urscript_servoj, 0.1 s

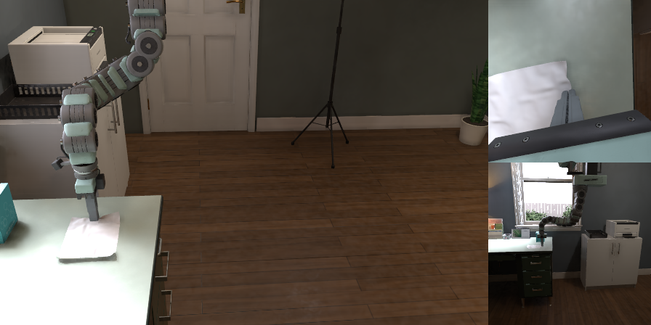R joints -5 5 29 24 60 -36 -86, 546 -141 763, 0 0 -100, -100 -9 0, 1. Torso joints 302. Base. Camera 1656 231 1565, -87 6 -49, 5 100 2
servoj([-0.0887, 0.0866, 0.5142, 0.4121, 1.0513, -0.6234, -1.4992])
rq_move(252)
set_torso([0.302])
set_base([0.000, 0.000, 0.0000])

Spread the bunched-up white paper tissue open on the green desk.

sync()
